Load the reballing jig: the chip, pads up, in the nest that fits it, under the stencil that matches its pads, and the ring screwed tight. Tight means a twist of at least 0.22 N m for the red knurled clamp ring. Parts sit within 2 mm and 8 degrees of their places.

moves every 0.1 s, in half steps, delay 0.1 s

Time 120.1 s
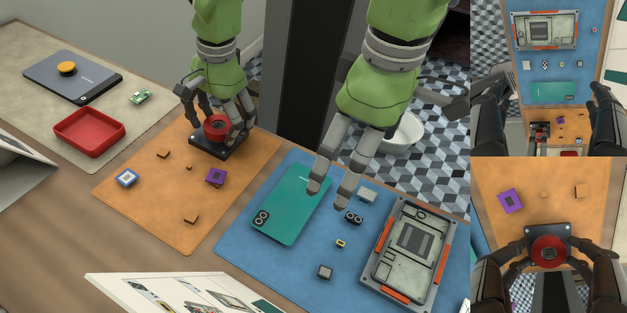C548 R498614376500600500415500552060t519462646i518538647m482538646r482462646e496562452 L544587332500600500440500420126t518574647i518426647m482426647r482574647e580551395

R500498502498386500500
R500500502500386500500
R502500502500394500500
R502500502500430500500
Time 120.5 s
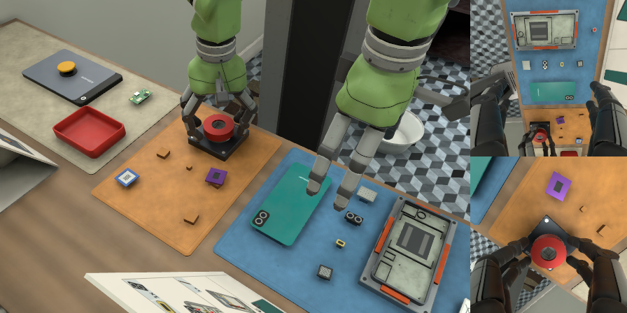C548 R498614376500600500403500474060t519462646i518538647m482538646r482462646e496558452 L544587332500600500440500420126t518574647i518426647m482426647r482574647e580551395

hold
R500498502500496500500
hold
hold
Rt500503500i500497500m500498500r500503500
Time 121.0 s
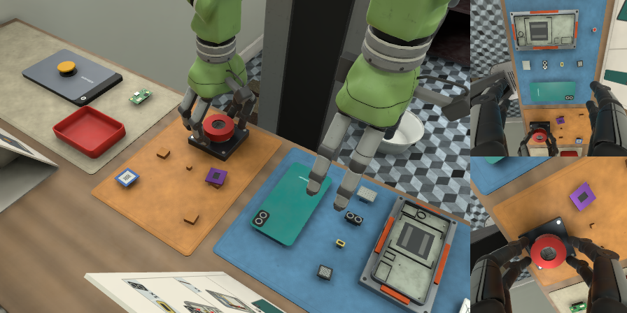C548 R498614376500600500416500446060t519462646i518538647m482538646r482462646e496557452 L544587332500600500440500420126t518574647i518426647m482426647r482574647e580551395

Rt500508500i500492500m500492500r500508500
Rt500512500i500489500m500489500r500512500
Rt500503500i500494499m500494500r500505500
Rt500501500i500499500m500499500r500501500
Rt500502499i500496499m500497499r500504499
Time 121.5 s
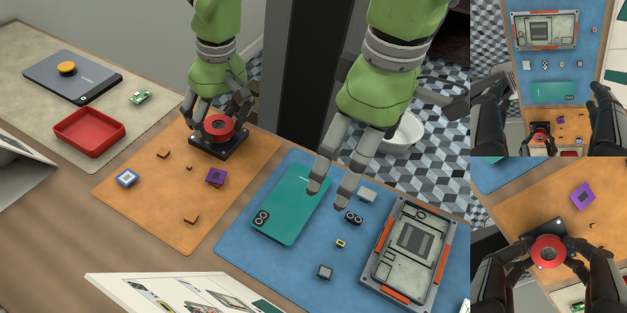C548 R498614376500600500416500446045t519470646i518530647m482530646r482469647e496557452 L544587332500600500440500420126t518574647i518426647m482426647r482574647e580551395

Rt500508499i500489498m500490498r500511498
Rt500512497i500482495m500483496r500517496
Rt500512497i500482495m500483496r500518496
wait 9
R500500500500514500500
R500500500500540500500
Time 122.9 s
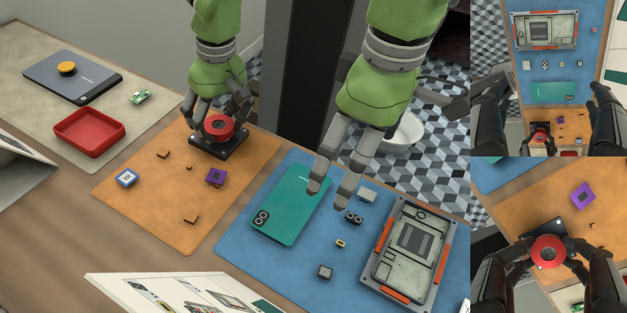C548 R498614376500600500415500447040t519472646i518528646m482528646r482471646e496557452 L544587332500600500440500420126t518574647i518426647m482426647r482574647e580551395

R502502500500560500500
R502502500500568500500
R502502502500568500500
R502502500500568500500
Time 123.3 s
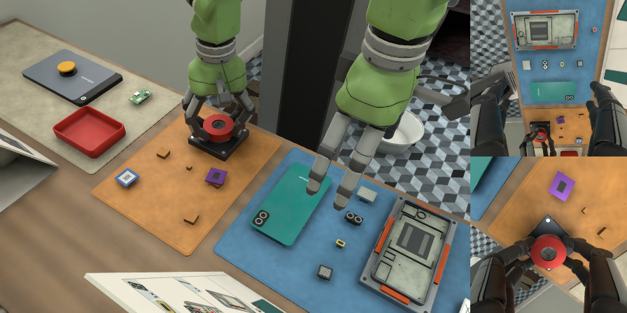C548 R498614376500600500401500485040t519472646i518528646m482528646r482471646e496559452 L544587332500600500440500420126t518574647i518426647m482426647r482574647e580551395

R502500500500570500500
R502500500500570500500
R502502500500568500500
R502502500500568500500
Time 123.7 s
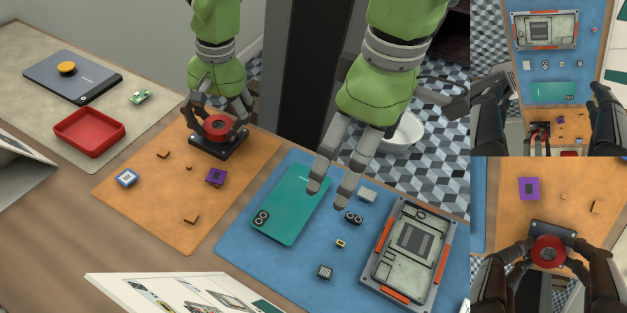C548 R498614376500600500406500534040t519472646i518528646m482528646r482471646e496561452 L544587332500600500440500420126t518574647i518426647m482426647r482574647e580551395

R502502500500570500500
R502500500500570500500
R502500500500568500500
R502502500500568502500
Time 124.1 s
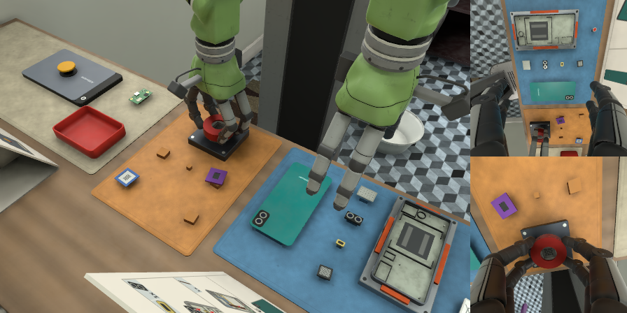C548 R498614376501600500428500570040t519472646i518528646m482528646r482471646e496563452 L544587332500600500440500420126t518574647i518426647m482426647r482574647e580551395

R502502500500568502500
R502502500500570500500
R502500500500570500500
R502500500500568500500
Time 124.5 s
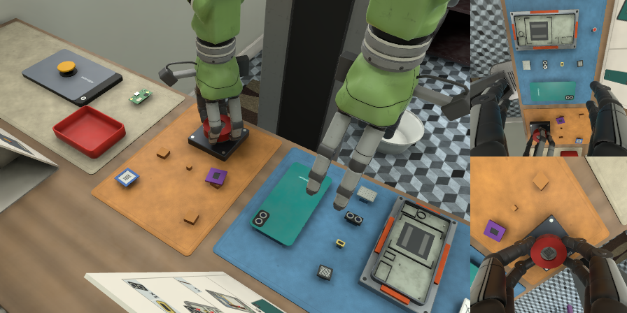C548 R498614376500600500469500595040t519473646i518528646m482528646r482471646e496565451 L544587332500600500440500420126t518574647i518426647m482426647r482574647e580551395

R502502500500568500500
R502502500500568500500
R502502500500570500500
R502500500500570500500
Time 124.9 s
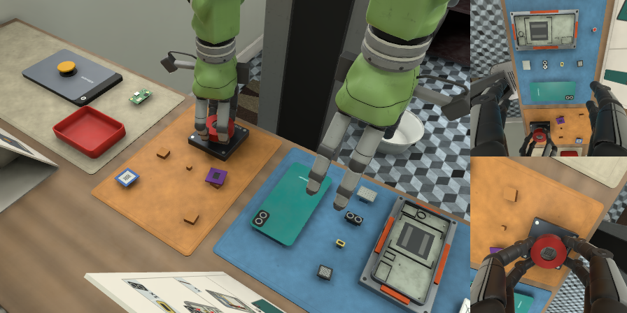C548 R498614376500600500523500597040t519473646i518528646m482528646r482471646e496567451 L544587332500600500440500420126t518574647i518426647m482426647r482574647e580551395

R502500500500568500500
R502502500500568500500
R502502500500568500500
R502502500500570500500
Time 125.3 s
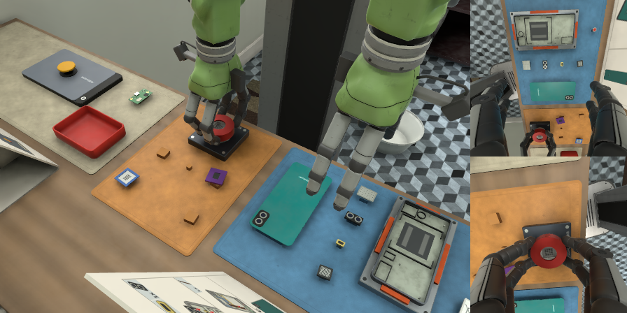C548 R499614376500600499566500575040t519472646i518528646m482528646r482471646e496569451 L544587332500600500440500420126t518574647i518426647m482426647r482574647e580551395

R500500498500570500500
R500502498500568500500
R500502498500568500500
R500500500500568500500
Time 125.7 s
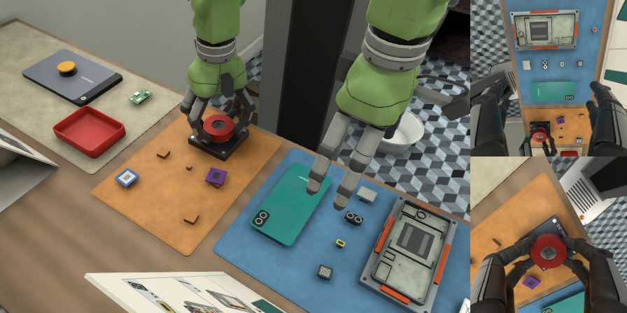C548 R499614376500600499594500535040t519472646i518528646m482528646r482471646e496571450 L544587332500600500440500420126t518574647i518426647m482426647r482574647e580551395

R500500500500570500500
R500502498500570500500
R500502500500568500500
R500500500500568500500
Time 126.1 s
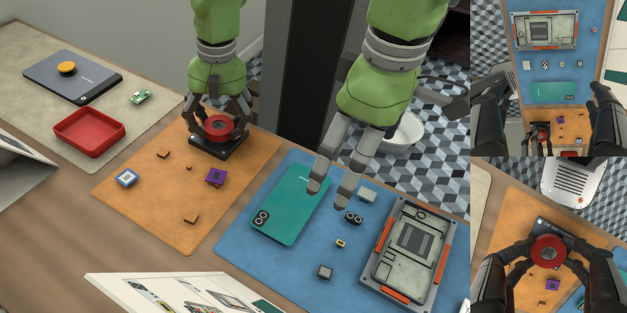C548 R498614375500600500599500487040t519472646i518528646m482528646r482471646e496573450 L544587332500600500440500420126t518574647i518426647m482426647r482574647e580551395

R500502500500568498500
R500502500500568498500
R500502500500568500500
R500500500500570500500
